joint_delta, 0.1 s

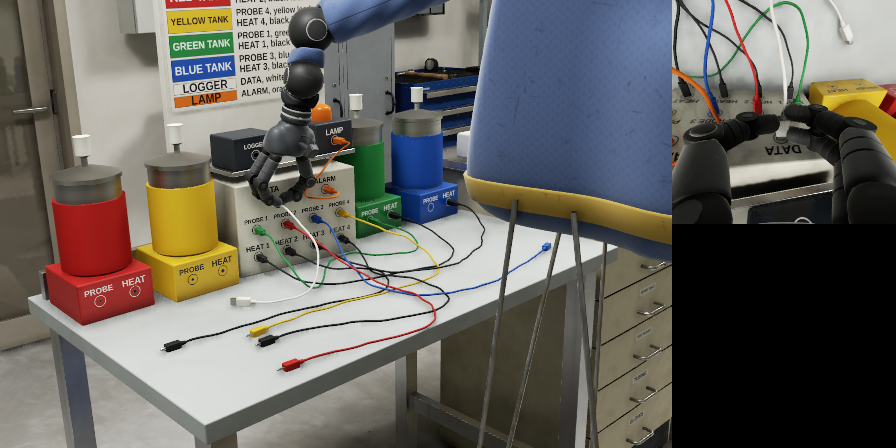R joints 89 42 -109 99 -58 -13 70, 835 -227 161, 25 10 -96, 24 96 16, 6, tips 0 -17 159, 15 10 161, -15 14 161. Torso joints 861. Base. Camera -270 896 575, 62 -73 -28, -77 -64 -3

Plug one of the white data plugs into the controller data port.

R499498501492501503496494t500515491i500487492m500487493 B500500500
